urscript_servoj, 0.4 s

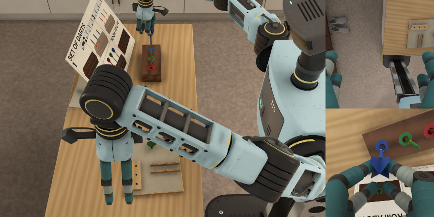R joints 89 74 -94 59 -89 84 93, 465 -604 150, 2 -3 -100, 31 95 -2, 6, tips 18 -10 132, 19 12 132, -19 11 131, -19 -9 131. L joints 144 23 -128 47 -47 115 -74, 502 267 526, 0 0 -100, 0 -100 0, 112, tips 19 66 131, 19 -66 131, -19 -66 131, -19 66 131. Torso joints 731. Base. Camera 423 666 1194, -1 -63 -78, -100 3 -1
servoj([1.5534, 1.2911, -1.6441, 1.0329, -1.5522, 1.4631, 1.6269]) # right
rq_move(242) # right
set_thumb([0.018, -0.010, 0.132]) # right
set_index([0.019, 0.012, 0.132]) # right
set_middle([-0.019, 0.011, 0.131]) # right
set_ring([-0.019, -0.009, 0.131]) # right
servoj([2.5136, 0.4082, -2.2349, 0.8174, -0.8197, 2.0125, -1.2837]) # left
rq_move(0) # left
set_thumb([0.019, 0.066, 0.131]) # left
set_index([0.019, -0.066, 0.131]) # left
set_middle([-0.019, -0.066, 0.131]) # left
set_ring([-0.019, 0.066, 0.131]) # left
set_torso([0.731])
set_base([0.000, 0.000, 0.0000])

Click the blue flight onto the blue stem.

rq_move(245) # right
set_thumb([0.018, -0.009, 0.131]) # right
set_index([0.019, 0.010, 0.130]) # right
set_middle([-0.019, 0.005, 0.131]) # right
set_ring([-0.019, -0.003, 0.130]) # right
set_base([0.000, 0.000, 0.0001])
